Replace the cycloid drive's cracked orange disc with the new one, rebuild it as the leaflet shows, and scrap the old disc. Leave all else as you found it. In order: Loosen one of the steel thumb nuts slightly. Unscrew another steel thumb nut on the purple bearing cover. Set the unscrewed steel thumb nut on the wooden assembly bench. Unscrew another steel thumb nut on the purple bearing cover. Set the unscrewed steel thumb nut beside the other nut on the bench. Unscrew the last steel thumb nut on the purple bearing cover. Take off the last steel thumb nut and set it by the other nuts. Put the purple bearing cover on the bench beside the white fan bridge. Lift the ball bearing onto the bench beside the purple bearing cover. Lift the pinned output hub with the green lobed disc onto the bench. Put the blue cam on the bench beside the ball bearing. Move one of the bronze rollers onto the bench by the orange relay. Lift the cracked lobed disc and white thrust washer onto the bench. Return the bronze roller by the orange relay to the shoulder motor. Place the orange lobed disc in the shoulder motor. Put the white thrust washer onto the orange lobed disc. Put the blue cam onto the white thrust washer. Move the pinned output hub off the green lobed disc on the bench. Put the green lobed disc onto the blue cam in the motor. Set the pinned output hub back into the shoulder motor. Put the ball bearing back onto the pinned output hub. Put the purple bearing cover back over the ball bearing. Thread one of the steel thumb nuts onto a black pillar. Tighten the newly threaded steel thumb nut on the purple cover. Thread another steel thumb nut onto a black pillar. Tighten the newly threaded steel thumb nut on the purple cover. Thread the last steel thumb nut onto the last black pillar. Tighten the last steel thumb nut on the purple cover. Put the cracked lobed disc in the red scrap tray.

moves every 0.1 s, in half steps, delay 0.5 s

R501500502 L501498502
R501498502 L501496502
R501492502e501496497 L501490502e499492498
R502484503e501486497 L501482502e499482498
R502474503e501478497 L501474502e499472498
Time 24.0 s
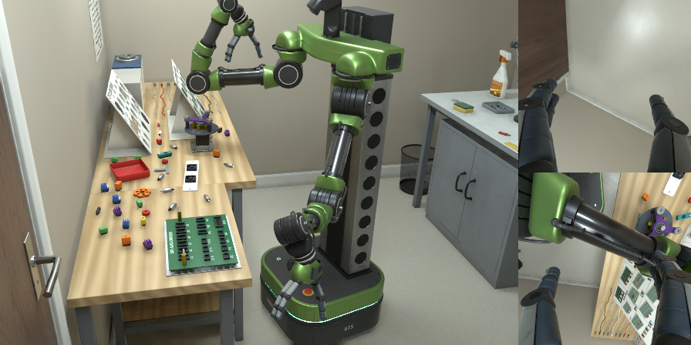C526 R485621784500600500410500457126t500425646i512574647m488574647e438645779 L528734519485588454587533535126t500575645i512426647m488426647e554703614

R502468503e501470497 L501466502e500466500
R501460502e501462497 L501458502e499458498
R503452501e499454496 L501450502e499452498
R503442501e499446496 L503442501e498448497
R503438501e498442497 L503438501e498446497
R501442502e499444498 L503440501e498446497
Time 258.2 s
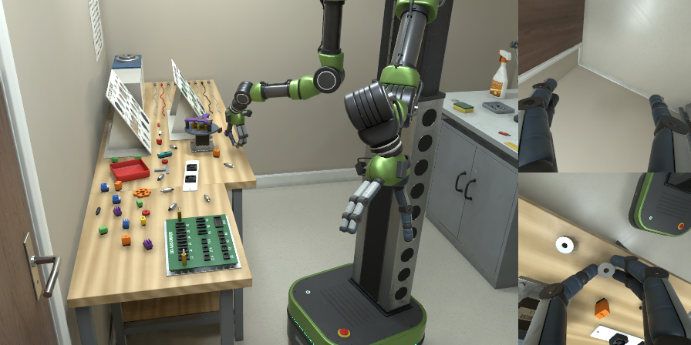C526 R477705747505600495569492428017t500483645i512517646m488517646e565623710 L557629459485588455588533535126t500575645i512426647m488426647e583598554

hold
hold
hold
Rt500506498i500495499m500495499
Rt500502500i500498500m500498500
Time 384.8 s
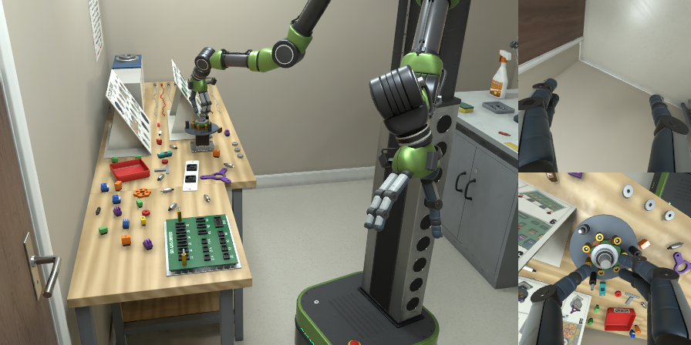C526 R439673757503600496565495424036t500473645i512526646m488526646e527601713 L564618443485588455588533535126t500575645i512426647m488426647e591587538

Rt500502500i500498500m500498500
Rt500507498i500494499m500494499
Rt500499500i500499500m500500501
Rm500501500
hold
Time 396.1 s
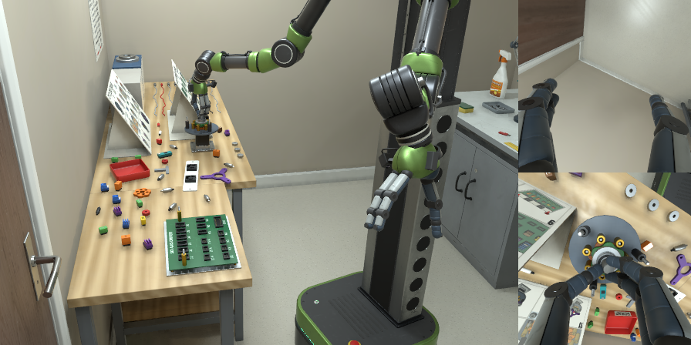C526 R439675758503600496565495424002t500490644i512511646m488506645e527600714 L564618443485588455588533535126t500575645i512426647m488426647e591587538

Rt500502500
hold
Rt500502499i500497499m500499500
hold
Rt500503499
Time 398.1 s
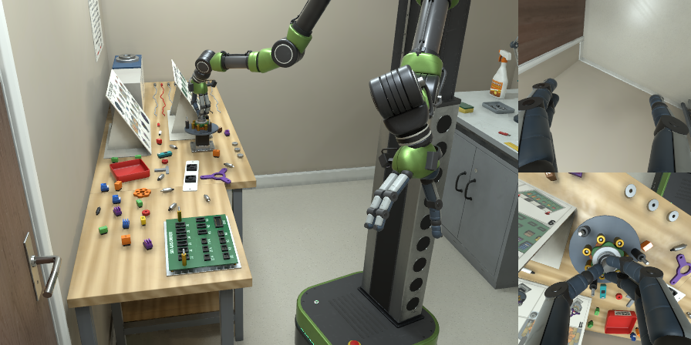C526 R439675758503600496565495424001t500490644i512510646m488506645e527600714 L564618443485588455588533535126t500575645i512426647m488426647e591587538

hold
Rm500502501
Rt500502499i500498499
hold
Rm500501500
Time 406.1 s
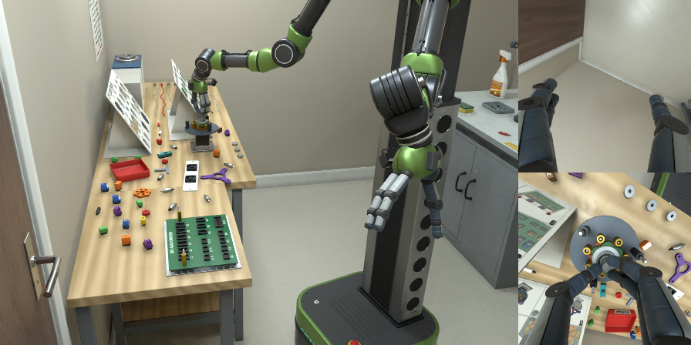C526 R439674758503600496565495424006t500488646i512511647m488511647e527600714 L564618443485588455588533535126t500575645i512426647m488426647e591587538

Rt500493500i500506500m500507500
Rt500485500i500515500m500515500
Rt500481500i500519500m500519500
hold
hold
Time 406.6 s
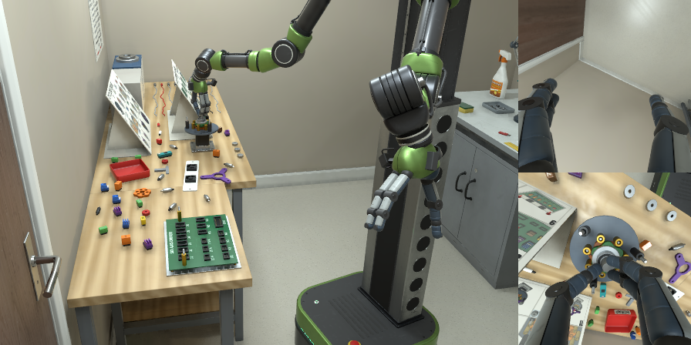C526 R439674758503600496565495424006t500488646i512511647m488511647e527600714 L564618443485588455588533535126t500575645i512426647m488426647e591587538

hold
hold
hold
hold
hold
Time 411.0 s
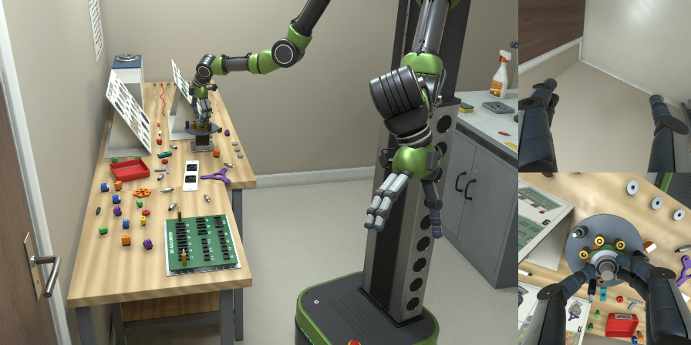C526 R439679757502600497565496424027t500479646i512523646m488524647e527600713 L564618443485588455588533535126t500575645i512426647m488426647e591587538

Rm500497500
Rt500504499i500496499
hold
Rm500497499
R504510502
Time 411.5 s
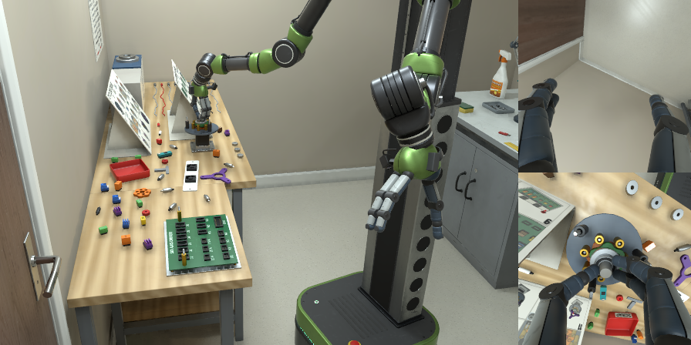C526 R439678757502600497565497424017t500485644i512518645m488518645e527600713 L564618443485588455588533535126t500575645i512426647m488426647e591587538

R504508502
R504506502
R504502502
hold
R504500502
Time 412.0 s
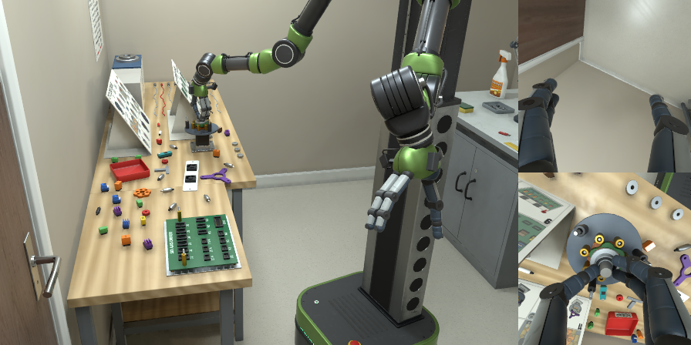C526 R439678757502600497565497424016t500485644i512518645m488518646e527600713 L564618443485588455588533535126t500575645i512426647m488426647e590587538

hold
hold
R503500501
hold
hold
hold
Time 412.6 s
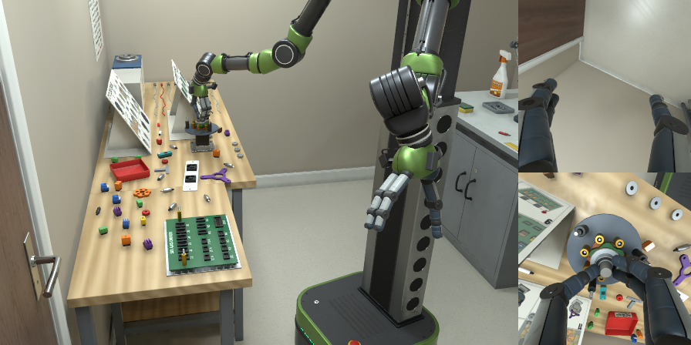C526 R439677757502600497565497424016t500485644i512518645m488518646e527601713 L564618443485588455588533535126t500575645i512426647m488426647e591587538

Ri500498500
Rt500503499i500498500m500498500
hold
hold
Rt500495502i500499502m500499502
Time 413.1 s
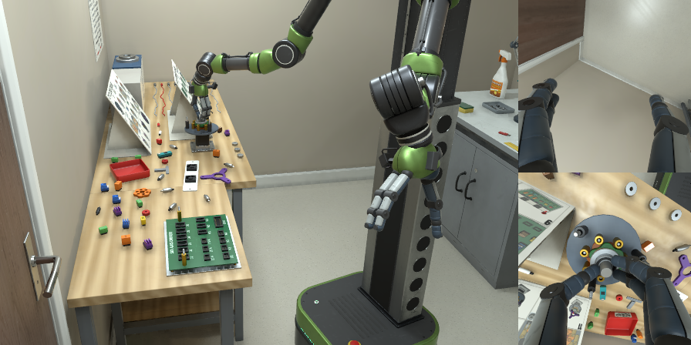C526 R440677757502600497565496424014t500486644i512516645m488518646e528601713 L564618443485588455588533535126t500575645i512426647m488426647e591587538

Rm500499502
Rt500488502i500510501m500509501
Rt500483501i500519500m500518500
Rm500518500
Ri500515500m500515500
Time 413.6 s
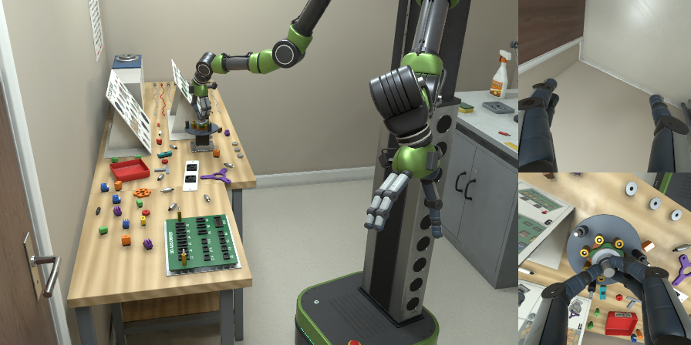C526 R440677757502600497565496424009t500488643i512514645m488515645e527601713 L564618443485588455588533535126t500575645i512426647m488426647e591587538

Ri500504500m500504500
hold
Ri500498501m500498500
hold
hold
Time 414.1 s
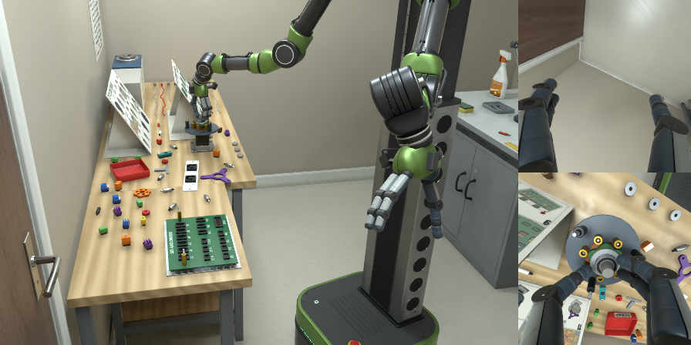C526 R440677757502600497565496424040t500471646i512528646m488528646e527601713 L564618443485588455588533535126t500575645i512426647m488426647e591587538

Ri500499500m500499500
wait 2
R503496501
R503492501501500502500
R503486501
R502480499
R502474499501500502500
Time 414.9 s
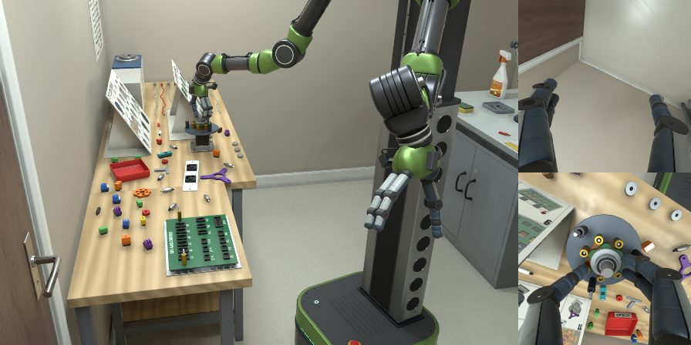C526 R440677757502600497565496424047t500468645i512531647m488531646e528601713 L564618443485588455588533535126t500575645i512426647m488426647e591587538

R503470501504500502500
R503470501
R501474502
R501480502501500502500
R502488503
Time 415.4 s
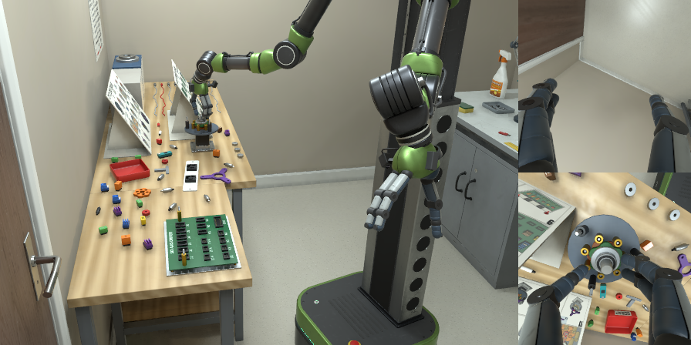C526 R440675757501600498565497424047t500468645i512531647m488531646e528601713 L564618443485588455588533535126t500575645i512426647m488426647e591587538

R502492503
hold
hold
hold
Rt500498501i500502501m500502501
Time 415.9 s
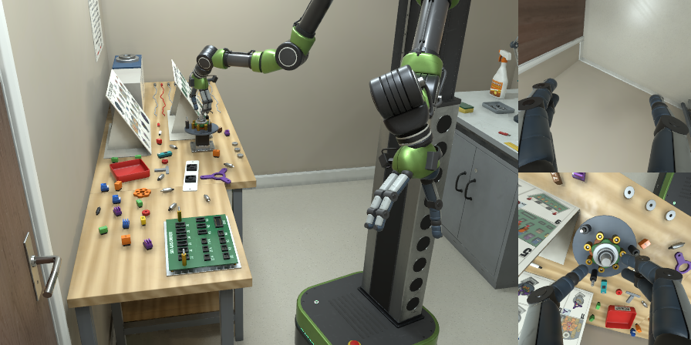C526 R440669757500600500565500424047t500468645i512531647m488531646e530602712 L564618443485588455588533535126t500575645i512426647m488426647e591587538

Rt500488503i500512503m500512503
Rt500473503i500527503m500527503
Rt500465500i500532500m500535500
Rt500471497i500530496m500529497
Rt500482496i500519496m500518496
Rt500492498
Rm500504499
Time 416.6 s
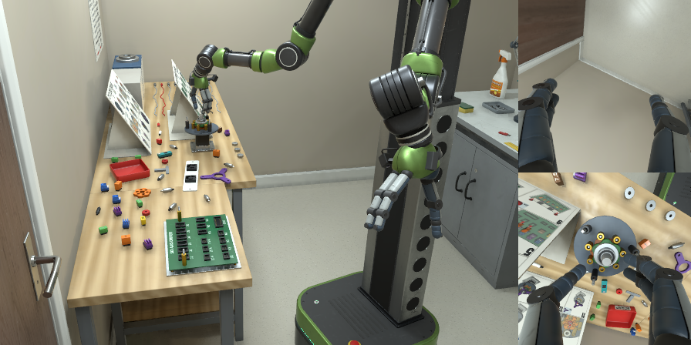C526 R440669757500600500565500424061t500461648i512538649m488538649e531602712 L564618443485588455588533535126t500575645i512426647m488426647e591587538

hold
Rt500509500i500491500m500491500
Rt500512500i500488500m500487500
Rt500511500i500488500m500488500
Rt500510500i500489500m500489500
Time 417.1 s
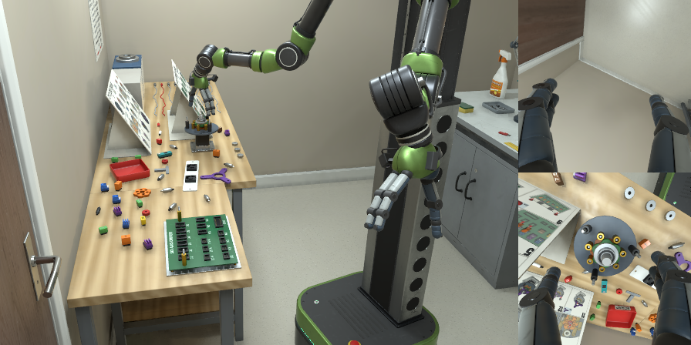C526 R440669757500600500565500424126t500425646i512573646m488574646e531602712 L564618443485588455588533535126t500575645i512426647m488426647e591587538

Rt500511500i500489500m500488500
Rt500510500i500489500m500488500
Rt500510500i500489500m500488500
Rt500510498i500488495m500488494
Rt500510495i500488491m500488490
Rt500512489i500487485m500488485
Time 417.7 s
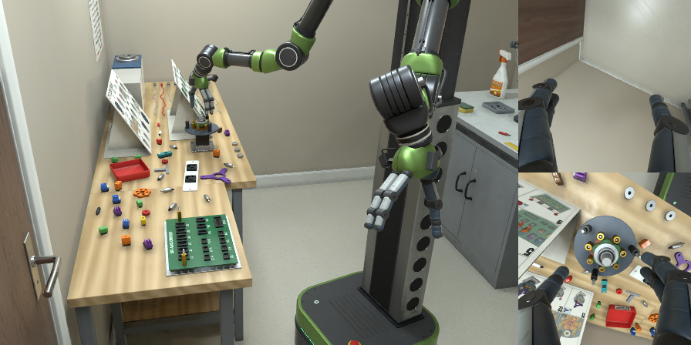C526 R440669757500600500565500424100t500440646i512557647m488557647e531602712 L564618443485588455588533535126t500575645i512426647m488426647e591587538

Rt500513485i500490488m500491489
Rt500510489i500497494m500497494
Rt500503494i500498498m500498498
Rt500500499i500499499
Rt500502499i500497498m500497499
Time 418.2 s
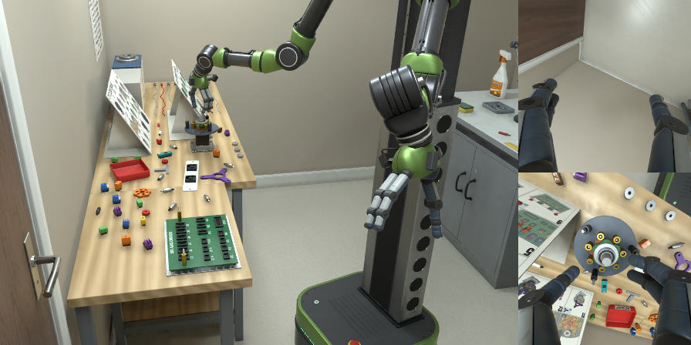C526 R440669757500600500565500424063t500457643i512538640m488537639e531602712 L564618443485588455588533535126t500575645i512426647m488426647e591587538

Rt500500499i500499500m500499500
Rt500503499i500498500m500498500
Rt500501500i500501501m500501501
Rt500501500i500501500m500501500
Rt500499500
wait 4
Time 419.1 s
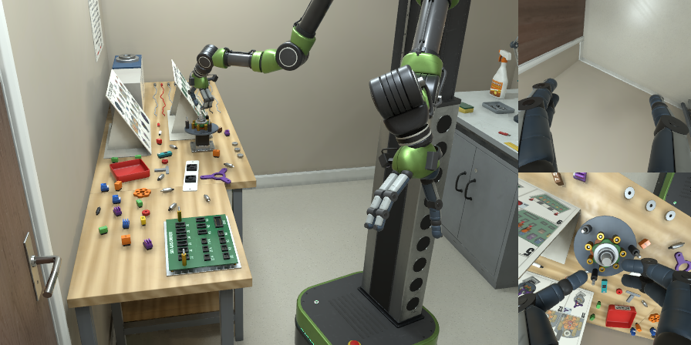C526 R440669757500600500565500424043t500470629i512530631m488529631e531602712 L564618443485588455588533535126t500575645i512426647m488426647e591587538

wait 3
R501500502500502500500t500501500i500499500m500499500
R500504500500504500500t500503499i500498499m500498499
R500506500500510500500t500501500i500499500m500499500
R500508500500514500500t500503499i500498499m500498499
R501512502500520500500t500501500i500499500m500500501
R503514501500524500500t500503499i500498500m500498500
R503518501500528500500t500501500i500500501m500499500
R502518499501528502500t500500501i500500501m500499500
R503518501501530502500t500499501
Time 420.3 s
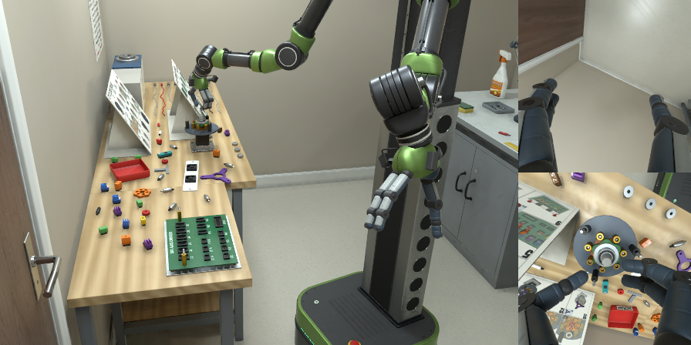C526 R439670757500600500562500422041t500470629i512529630m488529630e530602712 L564618443485588455588533535126t500575645i512426647m488426647e591587538

R503518501500530500500
R501516502500530500500
R501516502500528500500
R504516502500526500500
R504514502500522500500
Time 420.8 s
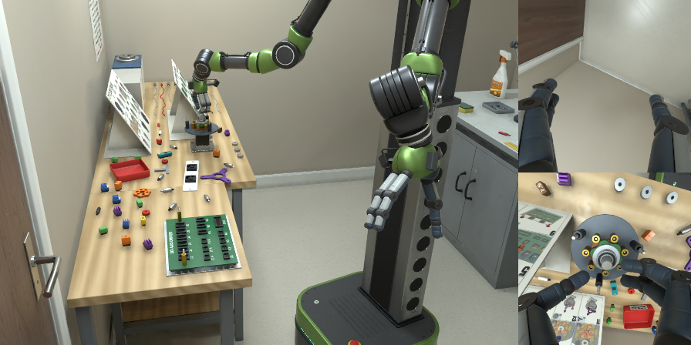C526 R439673757500600500546500411039t500472629i512528631m488527630e527601712 L564618443485588455588533535126t500575645i512426647m488426647e591587538

R503510501500518500500
R502508499500514500500
R502506499500510500500
R501504502500508500500
hold
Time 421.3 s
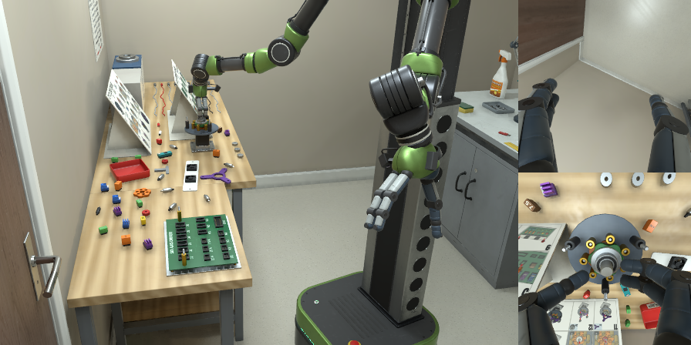C526 R440678757500600500525500403039t500472629i512528631m488527630e523599712 L564618443485588455588533535126t500575645i512426647m488426647e591587538

hold
hold
hold
hold
hold
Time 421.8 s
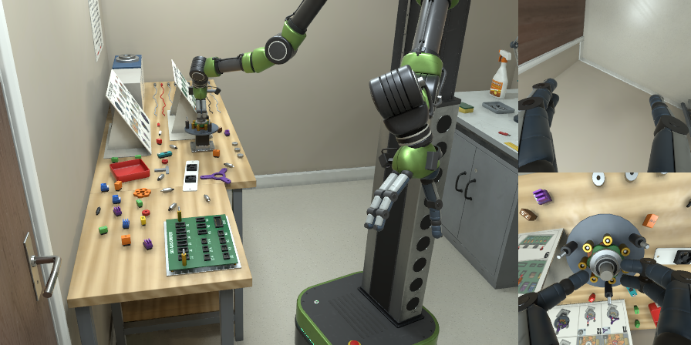C526 R440679757500600500515500401039t500472629i512528631m488527630e521597713 L564618443485588455588533535126t500575645i512426647m488426647e591587538

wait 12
R503500501
hold
R504504499
R503506501
R504508499
R502508499
R502510499
R502508499
R503506501
R501502502
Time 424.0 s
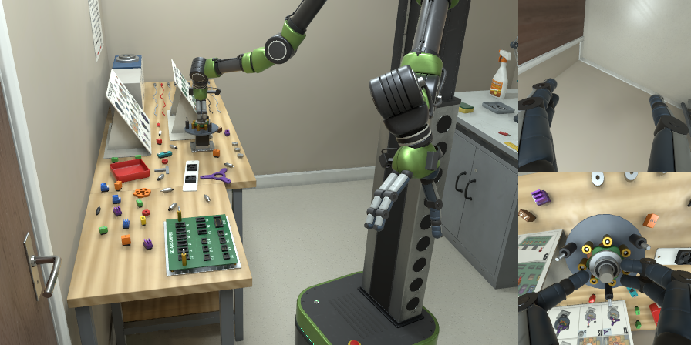C526 R440680757500600500515500401039t500472629i512528631m488527630e520597713 L564618443485588455588533535126t500575645i512426647m488426647e591587538

hold
hold
hold
hold
hold
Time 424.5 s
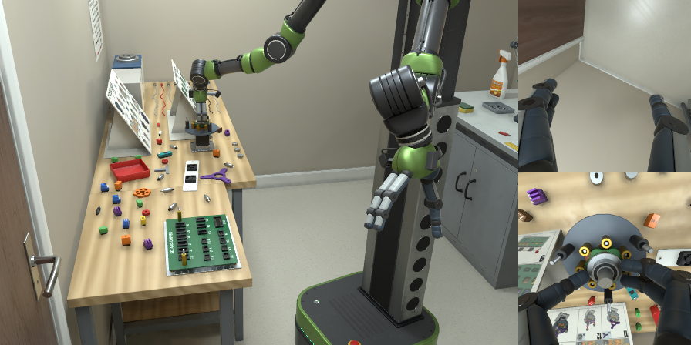C526 R440682757500600500515500401039t500472629i512528631m488527630e520596713 L564618443485588455588533535126t500575645i512426647m488426647e591587538

hold
hold
hold
R503500501
hold
R503502501
R503502501
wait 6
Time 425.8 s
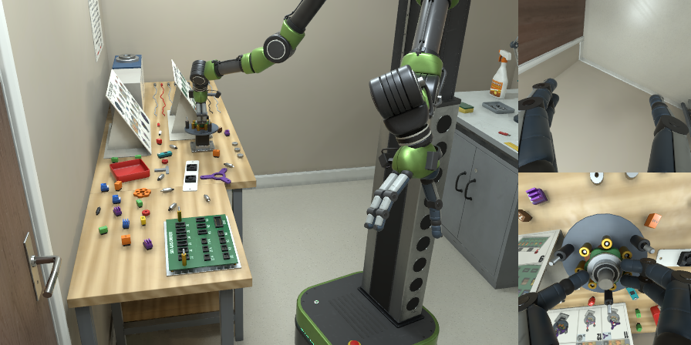C526 R440683757500600500515500401039t500472629i512528631m488527630e519596713 L564618443485588455588533535126t500575645i512426647m488426647e591587538

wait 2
Rt500505500i500495500m500495500
hold
Rt500505500i500495500m500495500
Rt500505500i500495500m500495500
Rt500499500i500495500m500495500
Rt500502499i500498499m500499499
Rt500504498i500497498m500498499
Rt500502500i500497499m500498500
Rt500500501i500498500m500499500
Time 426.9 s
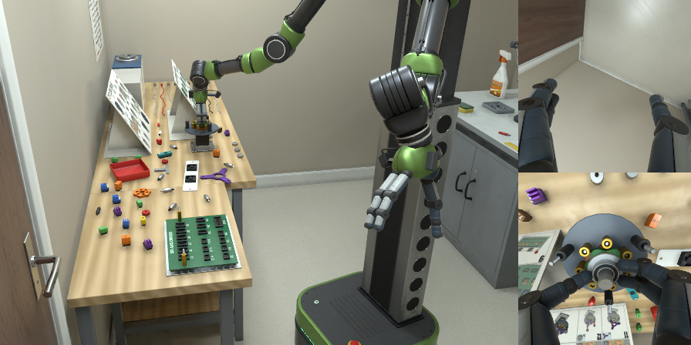C526 R440683757500600500515500401030t500476629i512523631m488523630e519596713 L564618443485588455588533535126t500575645i512426647m488426647e591587538

Rt500501500i500497500m500498500
Rt500503499i500497499m500498499
hold
hold
Rt500501501
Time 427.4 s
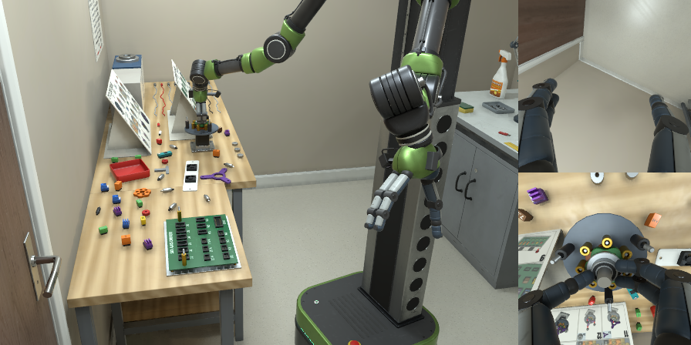C526 R440683757499600500515500401025t500478628i512521630m488520630e519596713 L564618443485588455588533535126t500575645i512426647m488426647e591587538

hold
Rt500501500m500498500
Rt500502499i500497499
hold
Rm500497499
